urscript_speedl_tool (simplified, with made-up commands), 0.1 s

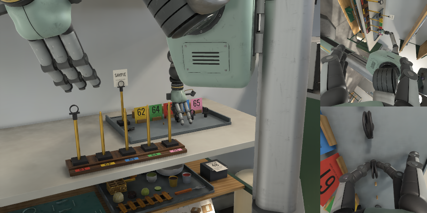R 73 498 1572, 0 100 0, 42 -1 -91, 11, tips 0 -15 145, 23 87 141, 0 14 147, -23 89 140. L -132 32 532, 18 47 86, -9 -87 49, 126, tips 0 76 145, 23 -74 147, 0 -74 147, -23 -74 147. Base. Camera 527, -1 27 96, 100 3 0

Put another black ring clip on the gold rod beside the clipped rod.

right: speedl(in_tool([0.000, 0.000, 0.000, 0.00, 0.00, 0.00]), a=5)
right: rq_move(255)
right: set_thumb([0.000, -0.013, 0.005])
right: set_index([0.000, 0.000, 0.000])
right: set_middle([0.000, 0.012, -0.005])
right: set_ring([0.000, -0.029, 0.023])
left: speedl(in_tool([0.000, 0.000, 0.000, 0.00, 0.00, 0.00]), a=5)
left: rq_move(0)
left: set_thumb([0.000, 0.000, 0.000])
left: set_index([0.000, 0.000, 0.000])
left: set_middle([0.000, 0.000, 0.000])
left: set_ring([0.000, 0.000, 0.000])
set_base([0.000, 0.000, 0.00])
